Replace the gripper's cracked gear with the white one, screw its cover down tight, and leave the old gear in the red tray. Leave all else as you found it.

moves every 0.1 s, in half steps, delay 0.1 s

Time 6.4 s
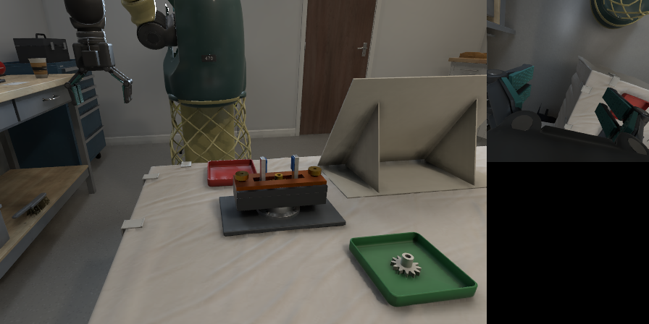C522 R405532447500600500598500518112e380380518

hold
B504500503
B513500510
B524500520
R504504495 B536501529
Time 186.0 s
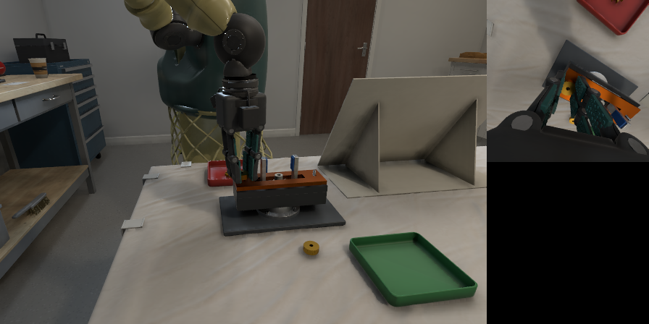C522 R497554385500600500596500527021e411417412

R500500500501604502500e548462516
R500500500501604502500e554460518
R500500500500602503500e558458520
R500500500500602503500
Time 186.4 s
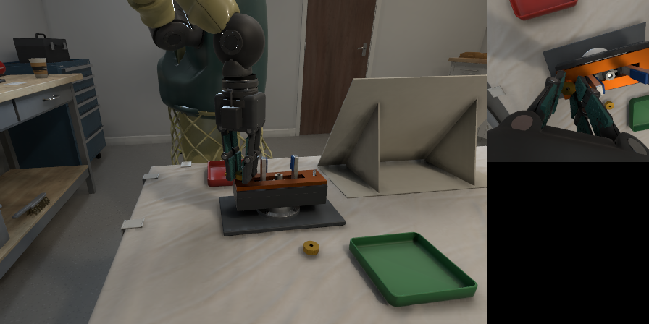C522 R497554385501600501587500450021e421408416

R500500500500604503500e570458524
R500500500500604503500
R498500501501602502500e576464528
R498500501500602503500e574470529
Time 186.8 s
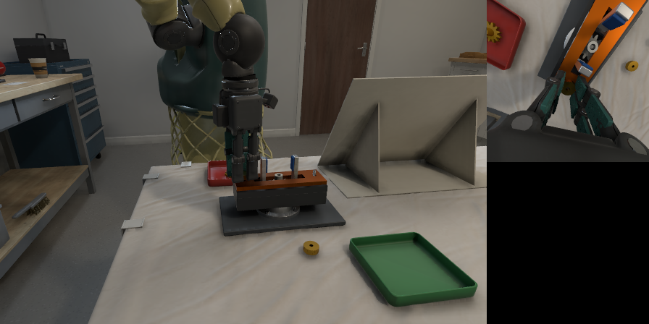C522 R497554385501600500525500403021e435399421

R498500501500594503500e577474529
R498500501501572502500e583476532
R500500500500546503500
R500500500500522503500
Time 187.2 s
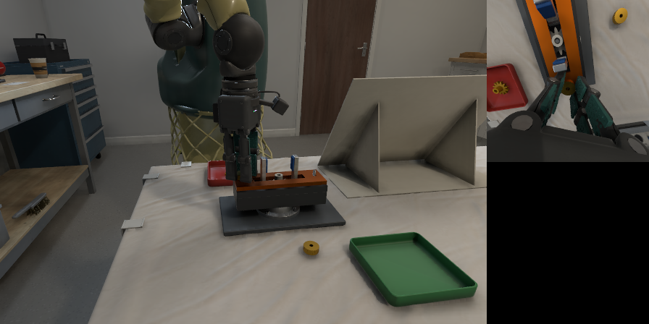C522 R497554385501600500459501409021e451393427

hold
R498500501
hold
R498500501500498500514
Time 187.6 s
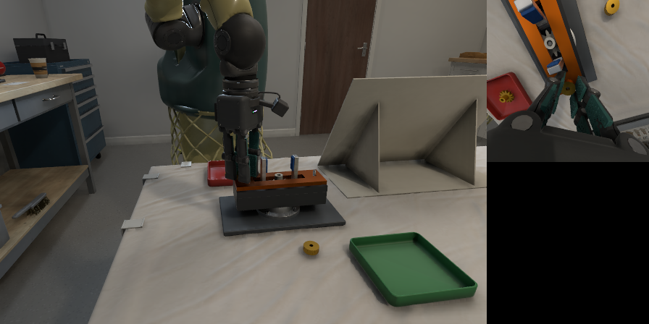C522 R497554385500600500450500414021e455393429

R498500501500498500507
hold
hold
R503500500498490501500e511498505
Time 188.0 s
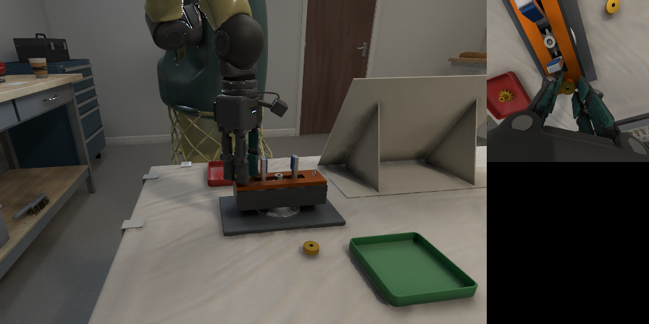C522 R496554385500600500450500413028e455393429

R503500500500470500500e513498505
R501500502500446500500e507498503
R500500500500426500500
R500500500500414500500
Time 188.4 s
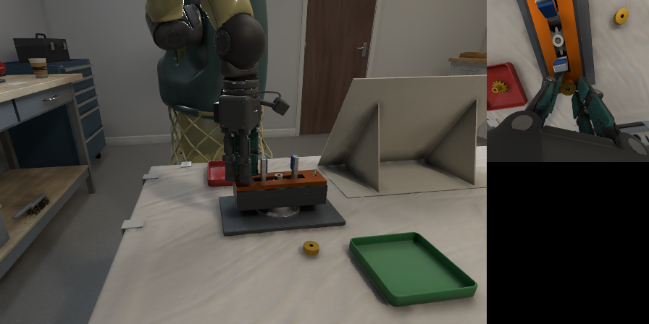C522 R497554385500600500478500402028e454393429

R500500500500404500500
R500500500500400500500e429522472
R501498502500398500500
R500498500500398500500e423532471
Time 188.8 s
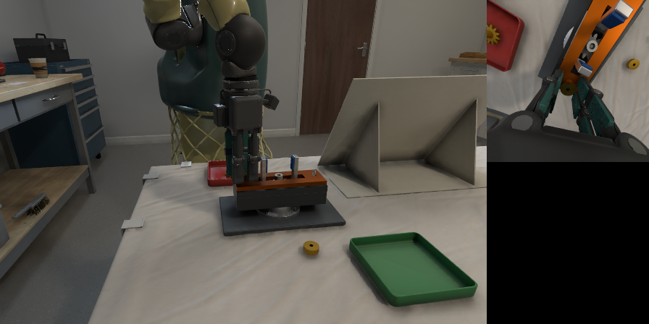C522 R497554385500600500550500414028e440397423

R500498500500398500500
R500500500500396500500e428538474
R501500502500398500500
R501500502502398499500e435542477
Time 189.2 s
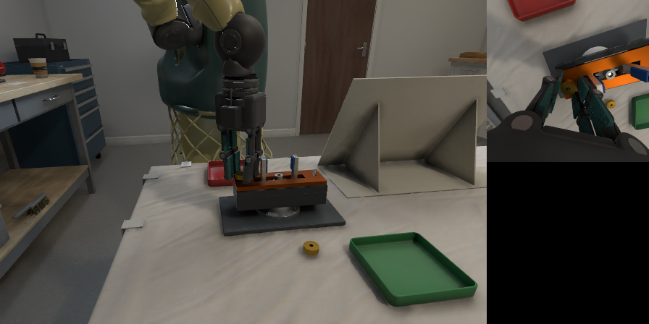C522 R496554385500600500597500475028e425405417

R501498502502396499500e436544479
R500500500500398500500e446544482
R500502500500398500500
R502500499500398500500e458540485
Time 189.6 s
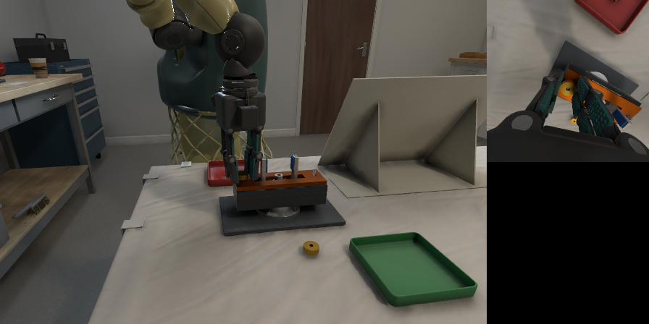C522 R496554385500600500590500543028e415413414

R500500500500398500500
R500500500500396500500e465536488
R501498502500396500500
R501500502500398500500e470532492
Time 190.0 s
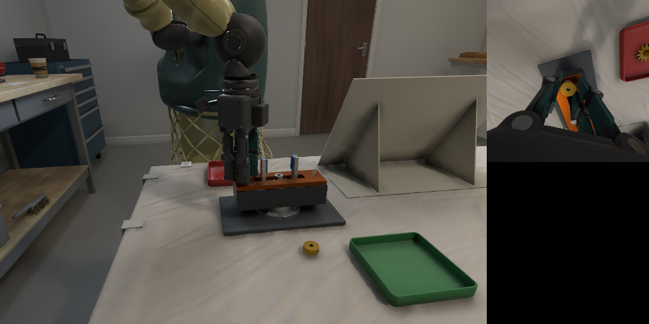C522 R496554385500600500532500595028e407421411

R503500500499398498500
R500500500500398500500e475530493
R500500500500396500500
R500500500500396500500e481526494
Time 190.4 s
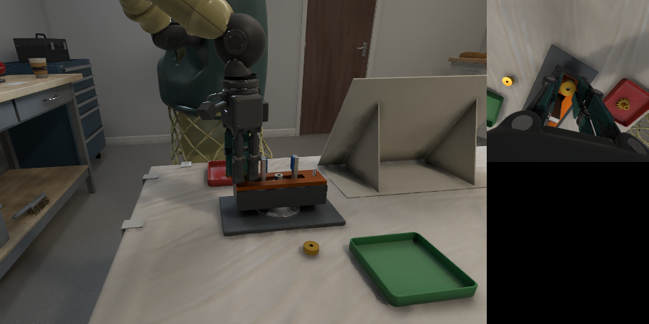C522 R496554385500600500456500590028e401428409

R503500500500396500500
R503500500500398500500e484524494
R501500502500398500500
R498500501500396500500e483522497
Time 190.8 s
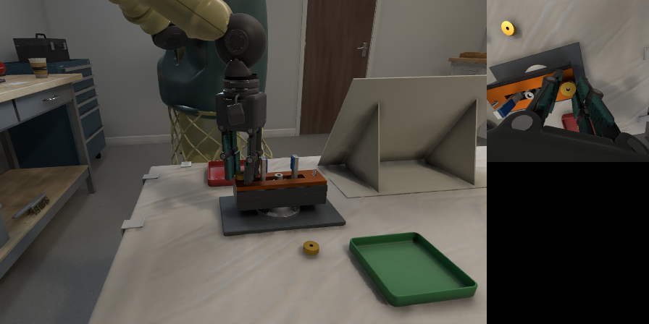C522 R497554384500600500402500522028e397434408

R500498500500396500500
R501498502500398500500e486520498
R501500502500398500500
R501500502500402500500e482532495
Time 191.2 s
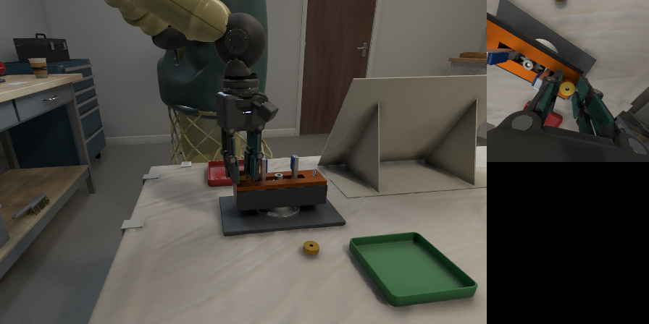C522 R497554385500600500416500445028e394438407

R501498502500422500500
R498500501500444500500e489518498
R502498499500470500500
hold
